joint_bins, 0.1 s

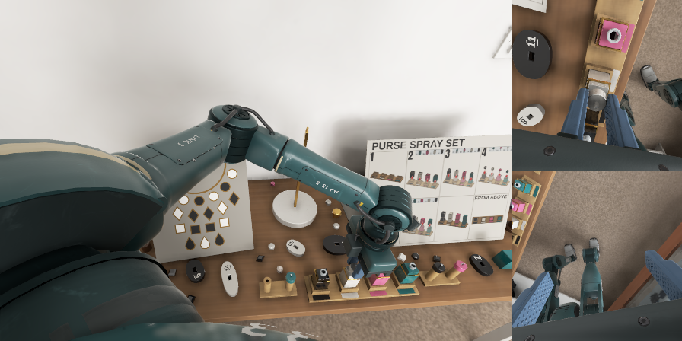R joints -21 137 35 116 -49 77 -137, 373 -242 413, 0 0 -100, 0 -100 0, 110. L joints 74 23 -99 92 -106 76 -152, 438 67 94, 1 1 -100, -69 -72 -1, 21. Torso joints 449. Base. Head 42 42. Camera 91 56 624, 55 50 -67, 67 -74 0

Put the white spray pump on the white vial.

128 128 128 128 128 128 128 255 128 128 128 128 128 128 127 82 128 128 128 128 128 128
